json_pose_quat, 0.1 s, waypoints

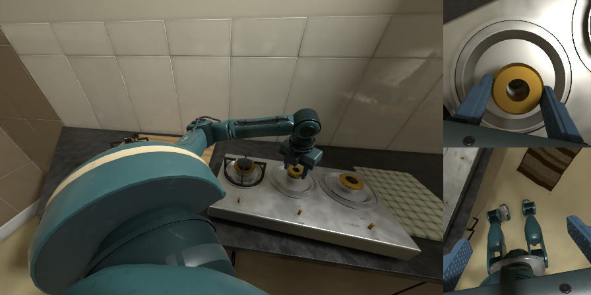R 403 -107 479, 0 0 -100, 0 -100 0, 110. L 496 284 126, 27 4 -96, 15 -99 0, 54. Base. Head 60 34. Camera 73 77 492, 41 72 -56, 87 -50 0
{"right": {"position": [0.403, -0.107, 0.479], "rotation": [0.000, -1.000, 0.001, 0.000], "gripper": 0.110}, "left": {"position": [0.496, 0.284, 0.126], "rotation": [0.012, -0.988, -0.074, -0.138], "gripper": 0.054}, "base": [0.000, 0.000, 0.000], "head": [1.051, 0.599]}

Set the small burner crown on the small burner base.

{"left": {"position": [0.496, 0.285, 0.120], "rotation": [0.010, -0.988, -0.073, -0.139], "gripper": 0.046}, "head": [1.045, 0.599]}
